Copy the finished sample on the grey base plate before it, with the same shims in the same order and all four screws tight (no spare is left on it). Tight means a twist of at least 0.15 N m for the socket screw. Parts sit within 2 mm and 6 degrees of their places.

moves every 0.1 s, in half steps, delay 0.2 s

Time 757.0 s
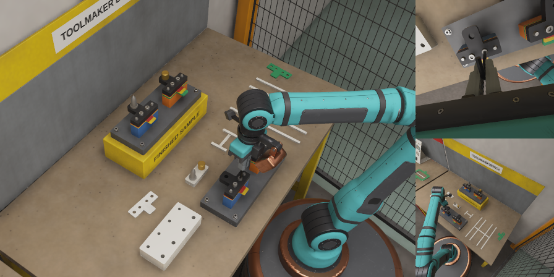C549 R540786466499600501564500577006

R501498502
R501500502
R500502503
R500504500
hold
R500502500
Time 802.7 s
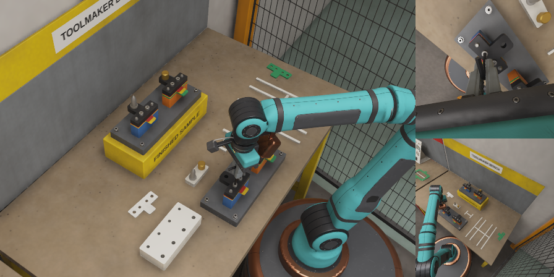C549 R536788460500600501459499591006

R503500499
hold
R503496499500500500500
R503494499
R501492498499498497500
R501488498
R503488499
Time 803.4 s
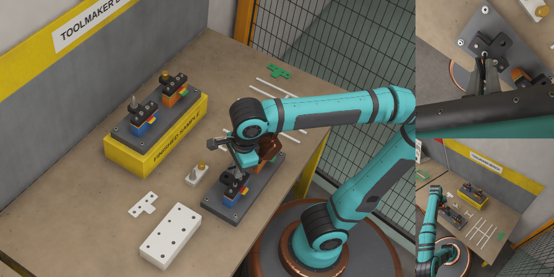C549 R536788460500600501464499593006

R503488499
R503490499498480499500
R503494499500438500500
R503496499500398500500
R503498499500376500500
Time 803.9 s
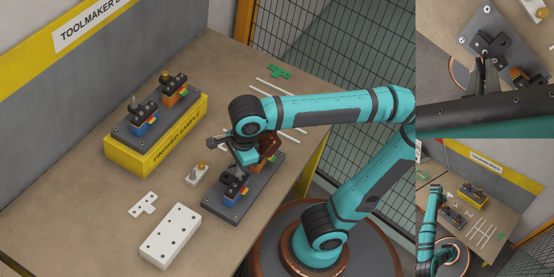C549 R536786460501600500457500590006

R503498500499370502500
R502500499498368501500
R502500499498368501500
R502498499500368500500
R504498500500370502500
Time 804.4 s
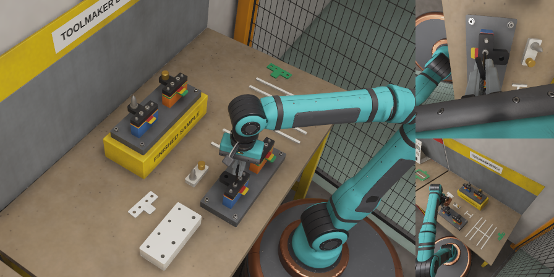C549 R536786460501600500402501517006

R502498498500370502500
R502498501497370501500
R500498500497368501500
R501498499499368501500
R502498499498368501500
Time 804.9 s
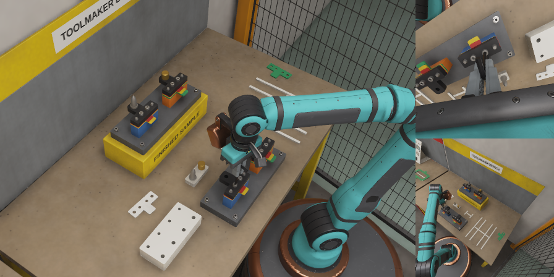C549 R536786460500600500433500426006

R502498499498368501500
R502498500498368500500
R502498500498368500500
R502498498500368500500
R503498499499368502500
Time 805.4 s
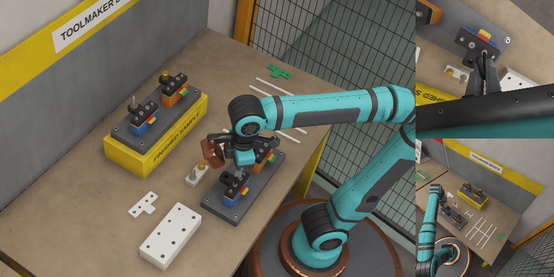C549 R536786460500600499528499404006

R504498498499370502500
R503498500497370500500
R502498499499368498500
R502498499500368500500
R502498500500368500500
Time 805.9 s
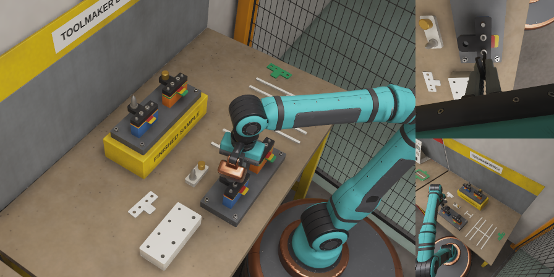C549 R536786460501600499596499473006

R502498500498368500500
R502498500498368500500
R502498501499388502500
R503498500504432505500
R503498500505472506500
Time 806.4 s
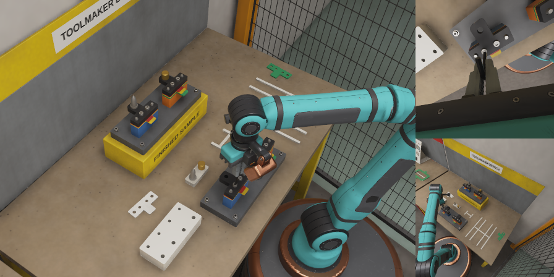C549 R536786460502600499574499568006

hold
R502498499501498502500
hold
hold
hold
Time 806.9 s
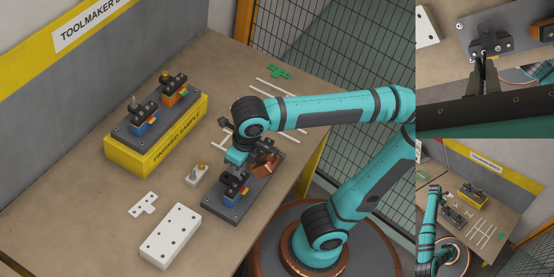C549 R536786460499600501558499581006

R500500500
R500502500
R499504498
R499502498
R500502500
hold
R501502502
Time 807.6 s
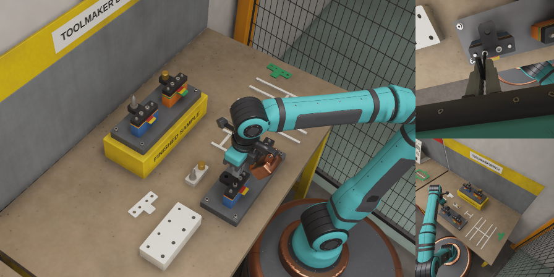C549 R535787460499600501558499581006

R502498499
hold
hold
hold
hold
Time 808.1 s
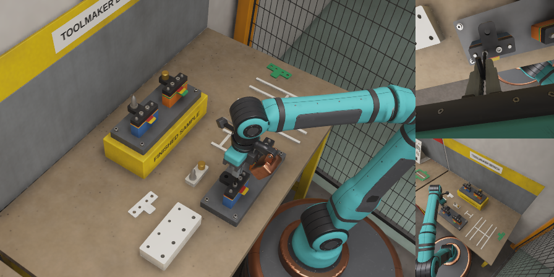C549 R535787460499600501558499581006

hold
R501498502
R501500502
hold
R502502499
hold
hold
R503500500
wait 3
R503502498
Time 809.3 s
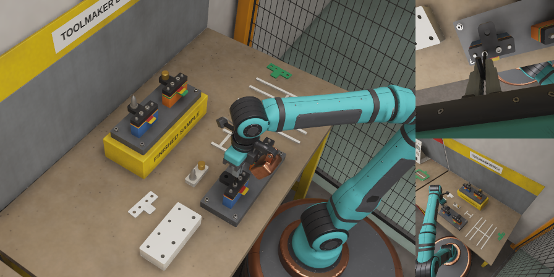C549 R535787461499600501558500581006

hold
R503500498
R503500498
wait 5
R503500500
hold
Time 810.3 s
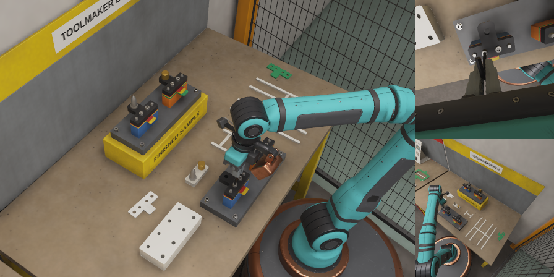C549 R536787460499600501558500581006

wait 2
R502500499
R502502499
hold
R503502500
R503502500499500498500
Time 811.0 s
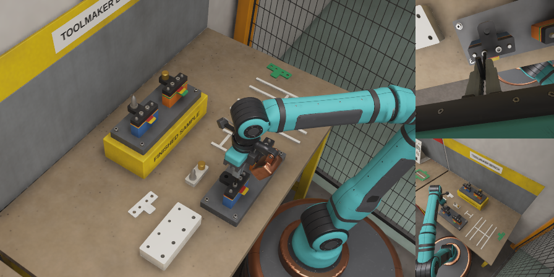C549 R536787460499600501558500581006

R503504500
R502504499500500497500
hold
hold
hold
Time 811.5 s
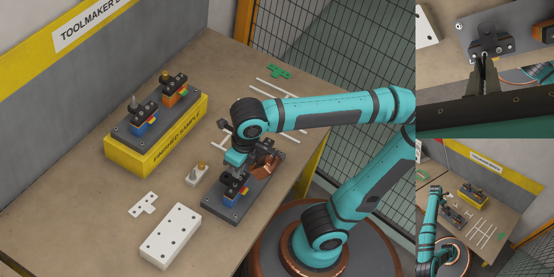C549 R536788460500600501558500581006

R502502499
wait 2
R502502499500510500500
R502500499500540500500
R502500499500568500500
R502500499500584500500
R503500500499590501500
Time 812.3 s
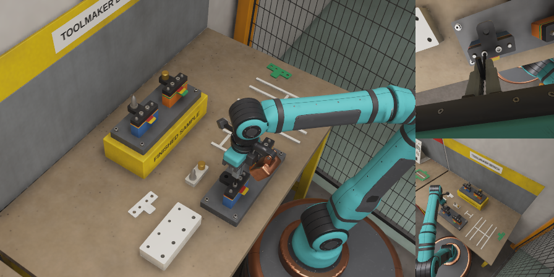C549 R536788460500600501564499577006

R503500500499590502500
R503500499499592502500
R502500501500592500500
R502500500500590500500
R502500500500590500500
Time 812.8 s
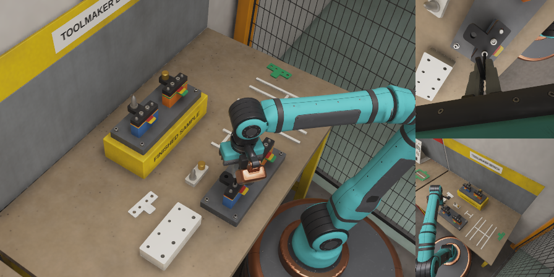C549 R536788460500600500598500520006

R504500498502590502500
R503500497502592502500
R504500499501592502500
R502500499500590500500
R502500499500590500500
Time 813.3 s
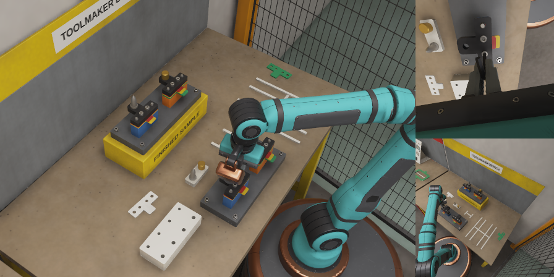C549 R536788460500600501588500452006

R503500500500590500500
R503500500499590502500
R502500501499590502500
R503498499502590501500
R502500499502590500500
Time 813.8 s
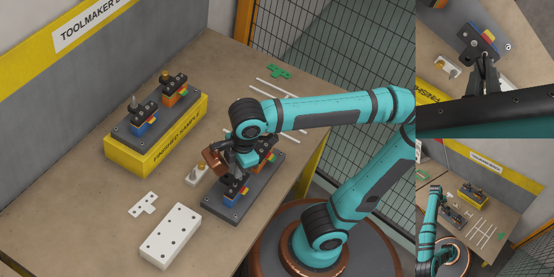C549 R536788460499600500537500407006

R502500498502590500500
R502500500500590500500
R502500500500590500500
R502500499500590500500
R504500498501590502500
